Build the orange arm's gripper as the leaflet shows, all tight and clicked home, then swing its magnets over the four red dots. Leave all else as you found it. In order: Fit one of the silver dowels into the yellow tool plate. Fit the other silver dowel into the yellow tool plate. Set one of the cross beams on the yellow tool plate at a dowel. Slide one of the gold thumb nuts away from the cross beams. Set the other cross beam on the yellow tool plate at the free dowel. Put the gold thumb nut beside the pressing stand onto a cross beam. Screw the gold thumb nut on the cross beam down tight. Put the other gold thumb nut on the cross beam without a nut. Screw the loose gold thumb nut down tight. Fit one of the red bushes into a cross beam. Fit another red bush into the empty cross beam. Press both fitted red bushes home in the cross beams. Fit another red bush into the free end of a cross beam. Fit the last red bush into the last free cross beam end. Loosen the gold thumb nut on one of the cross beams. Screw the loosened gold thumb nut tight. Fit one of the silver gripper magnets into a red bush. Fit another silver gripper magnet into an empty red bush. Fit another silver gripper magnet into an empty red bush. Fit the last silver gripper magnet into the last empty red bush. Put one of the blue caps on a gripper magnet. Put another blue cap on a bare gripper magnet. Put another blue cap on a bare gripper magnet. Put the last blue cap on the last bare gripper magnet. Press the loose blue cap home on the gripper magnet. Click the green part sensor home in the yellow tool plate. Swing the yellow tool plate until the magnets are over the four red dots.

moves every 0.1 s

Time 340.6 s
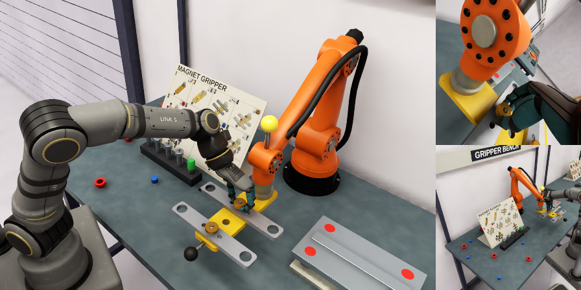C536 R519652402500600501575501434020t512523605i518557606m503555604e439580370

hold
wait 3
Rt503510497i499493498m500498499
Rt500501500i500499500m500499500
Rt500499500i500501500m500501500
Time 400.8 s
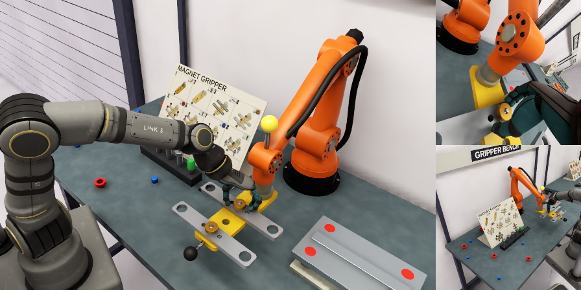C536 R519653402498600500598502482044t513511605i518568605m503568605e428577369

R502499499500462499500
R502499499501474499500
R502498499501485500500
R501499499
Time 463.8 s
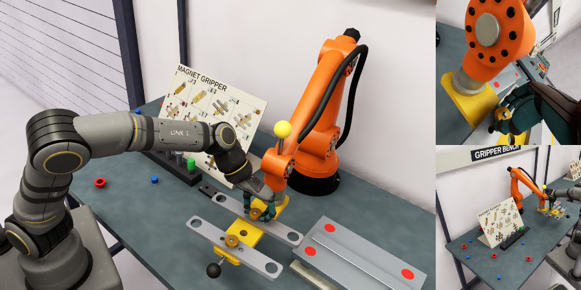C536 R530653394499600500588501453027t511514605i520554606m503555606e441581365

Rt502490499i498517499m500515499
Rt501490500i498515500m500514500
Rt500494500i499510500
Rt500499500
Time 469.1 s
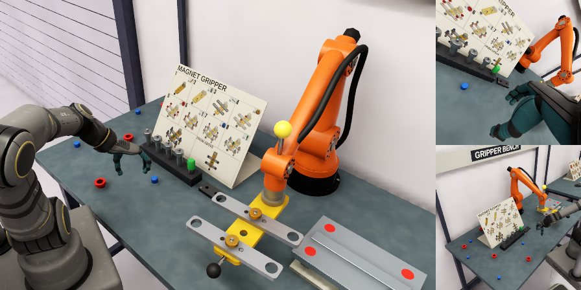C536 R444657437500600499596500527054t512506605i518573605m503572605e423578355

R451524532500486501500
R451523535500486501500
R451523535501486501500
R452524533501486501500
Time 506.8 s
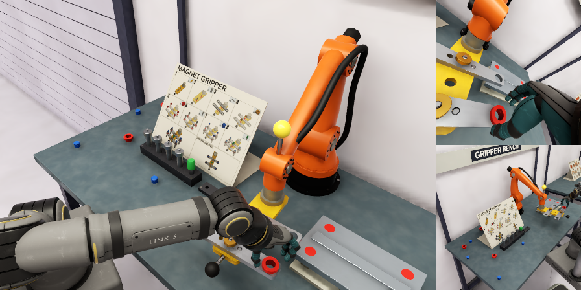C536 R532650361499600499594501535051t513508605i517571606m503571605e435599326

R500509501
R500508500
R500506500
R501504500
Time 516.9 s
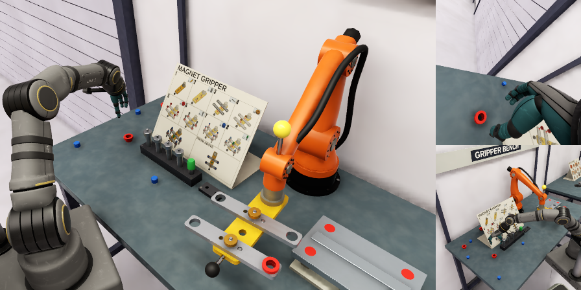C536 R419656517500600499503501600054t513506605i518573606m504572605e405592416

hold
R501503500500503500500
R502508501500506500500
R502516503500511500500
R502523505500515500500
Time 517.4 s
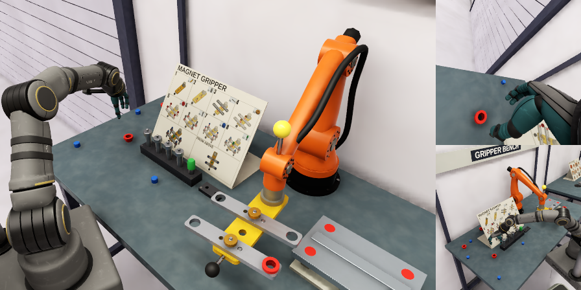C536 R419658517500600499508501600054t513506605i518573606m504572605e403593417

R501528506500519500500
R500531507500522500500
R500532507500523500500
R500532507500523500500e472532515
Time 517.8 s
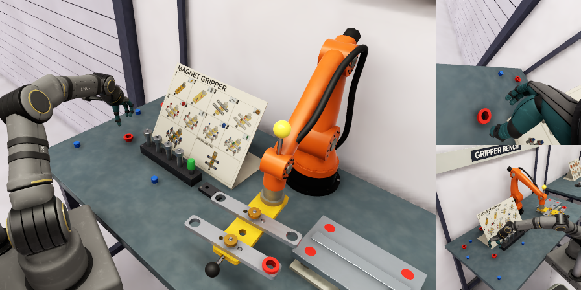C536 R419668520500600498531502595054t513506605i518573606m504572605e396600421

R501533507500522500500
R500533507501519500500
R501531505501514499500
R500527503
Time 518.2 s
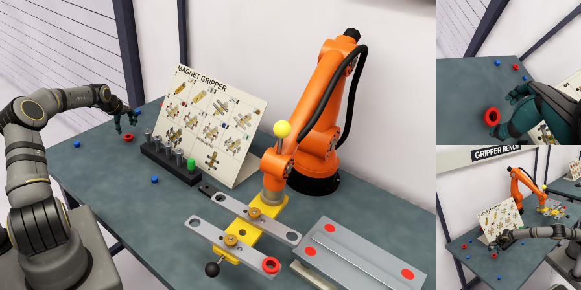C536 R419679522499600499552501585054t513506605i518573606m504572605e389610426

R502520500
R501514500500500500500
R502508499
hold
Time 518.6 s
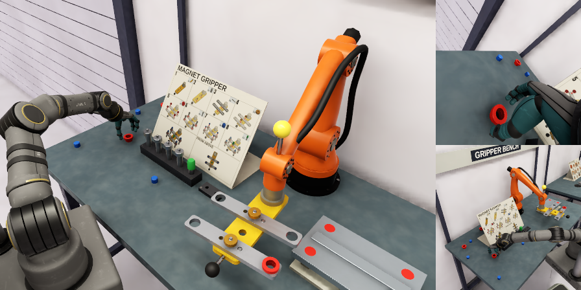C536 R419685523500600499554501584054t513506605i518573606m504572605e389614427

hold
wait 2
R501500500
R501502500
R502504499
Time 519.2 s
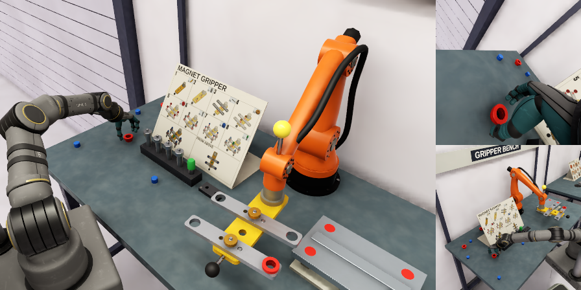C536 R419686523500600499554501584054t513506605i518573606m504572605e389614427

R502505499
R502506499
R501505500
R501504500
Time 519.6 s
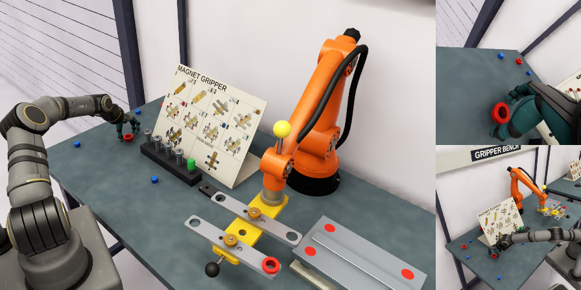C536 R419688523500600499554501584054t513506605i518573606m504572605e389615428

hold
R502501499
hold
hold
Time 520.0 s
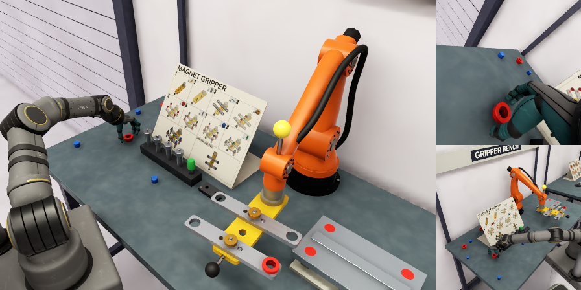C536 R420689523500600499554501584054t513506605i518573606m504572605e389615428

hold
Rt500503500i500499500m500497500
Rt500505500i500496500m500495500
hold
Rt500505500i500496500m500495500
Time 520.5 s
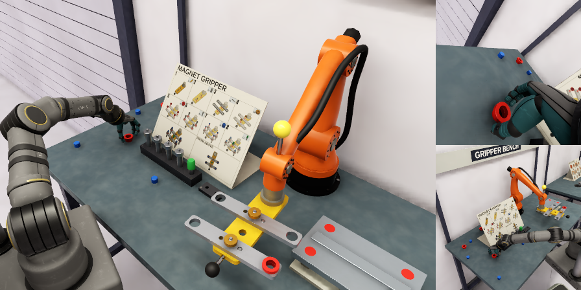C536 R420689523500600499554501584046t513510605i518570606m504568605e389615428

Rt500504500i500496500m500495500
Rt500504500i500495500m500495500
Rt500504500i500495500m500495500
Rt500504500i500495500m500495500
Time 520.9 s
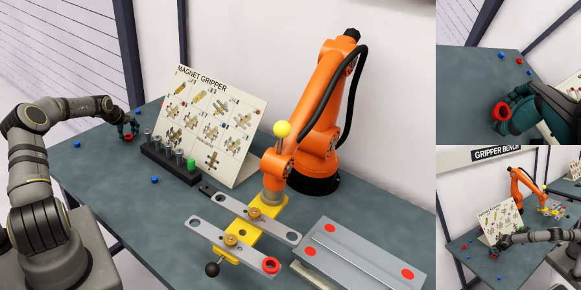C536 R420689523500600499554501584038t513514605i518565606m504563605e389615428

Rt500504500i500494500m500495500
Rt500504500i500494500m500495500
Rt500501500i500494500m500495500
Ri500498500m499500500
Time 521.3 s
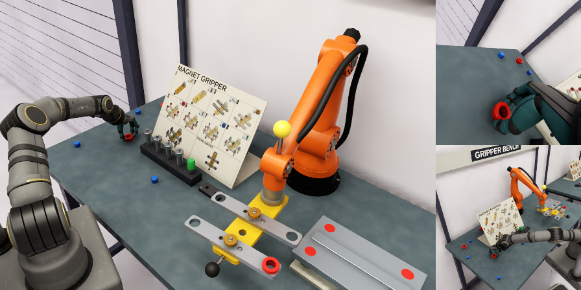C536 R420689523500600499554501584031t513515605i518560606m504558605e389615428

Rt500506499i500496499m500500499
Rt501512498i500494498m500499499
Rm500498499
Rt501511498i499493498m500497499
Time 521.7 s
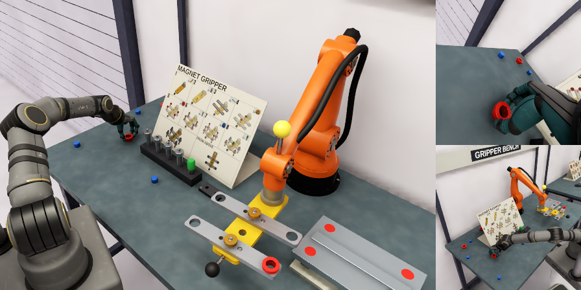C536 R420689523500600499554501584029t513517605i518560605m503558605e389615428

Ri499492498
hold
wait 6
R501493499
R501486499
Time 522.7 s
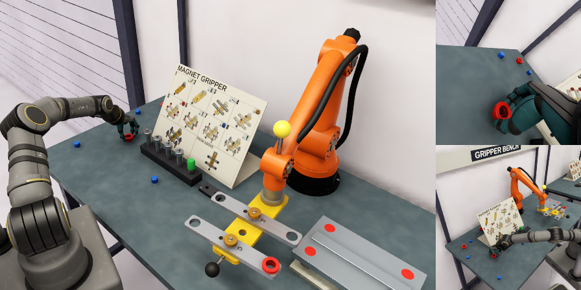C536 R420688523500600499554501584029t513517605i518560605m503558605e389615428

R502476499
R502469498
R503462493
R504458486500501500500
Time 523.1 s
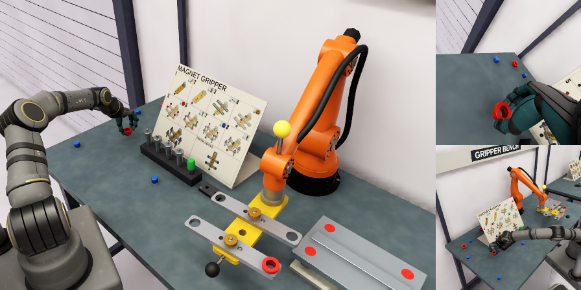C536 R420679522500600499554501584029t513517605i518560605m503558605e389610426

R505458478
R506458473500502500500
R506458470
R507458469499502500500e496472472
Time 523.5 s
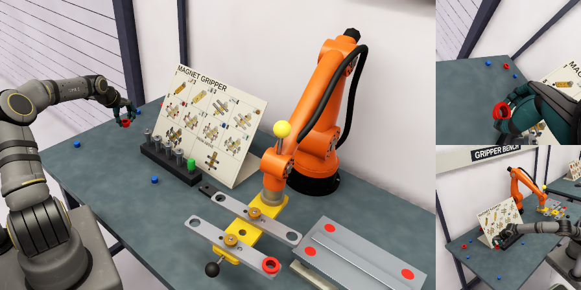C536 R421667515500600499555501584029t513517605i518560605m503558605e388600418

R510462468499502500500
R514467468499503500500
R519473466500503500500
R523479464500504501500
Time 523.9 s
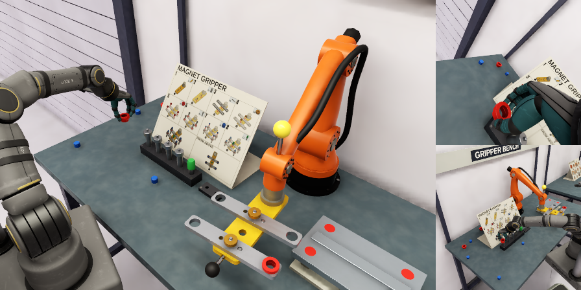C536 R425654504500600499557501582029t513517605i518560605m503558605e388591408

R525485461499504500500
R527489460499505500500
R528492460499505500500e506484473
R529493460500505500500
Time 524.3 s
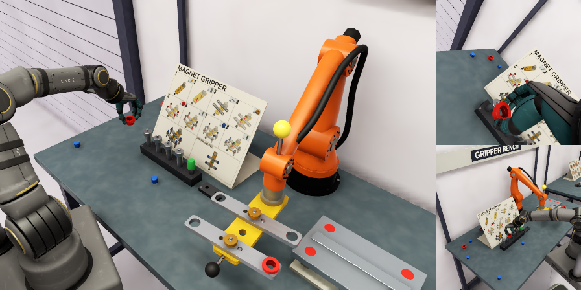C536 R434649491500600499561501579029t513517605i518560605m503558605e391584398

R528493460500504500500
R526492459499504500500
R526491457499504500500
R527491456499505500500
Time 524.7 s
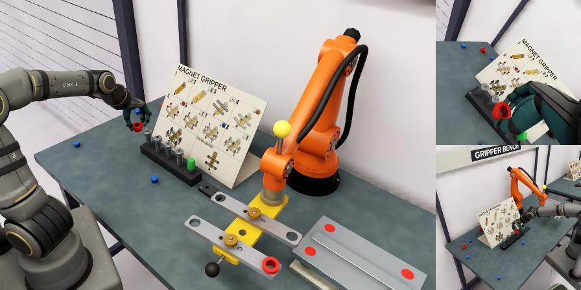C536 R443647478500600499565501576029t513517605i518560605m503558605e394579388

R528491457499505500500
R528491458499505500500
R527491460500505500500e486502485
R526492460500505500500e480505491
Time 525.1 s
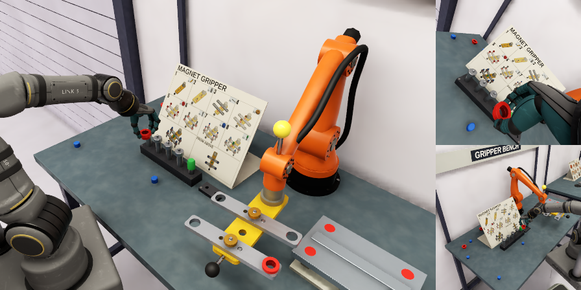C536 R452644464499600499569501572029t513517605i518560605m503558605e394578380

R525492459500505500500e478507496
R526492458499504500500e480507498
R528493459499504500500
R531494460499505500500
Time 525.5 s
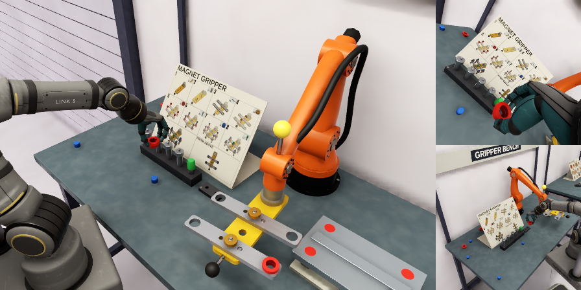C536 R459642452499600499572501569029t513517605i518560605m503558605e387580379

R533496460500506500500
R534497459500506500500e501500504
R534499460500506500500
R534499462499506500500e505500513
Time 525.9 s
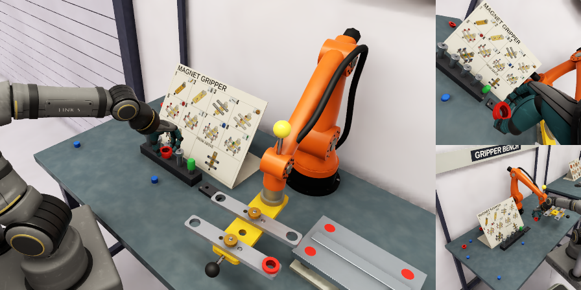C536 R471640437499600499577501564029t513517605i518560605m503558605e387580379

R535499463499507500500e508499515
R535498463499507500500e510500518
R534498464499506500500e512499518
R533498464500506500500e514499517
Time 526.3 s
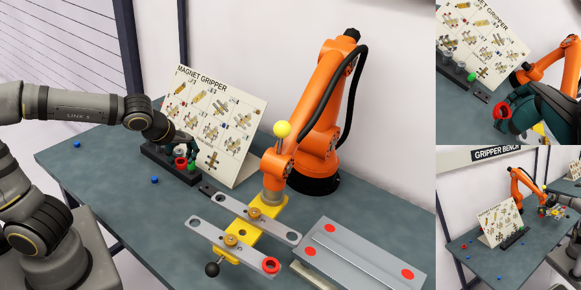C536 R482640425499600499582502558029t513517605i518560605m503558605e391580384

R533497463500506500500e517498516
R533497461500506499500e520497514
R534498461499506500500e524496511
R534499462499507499500e527496509
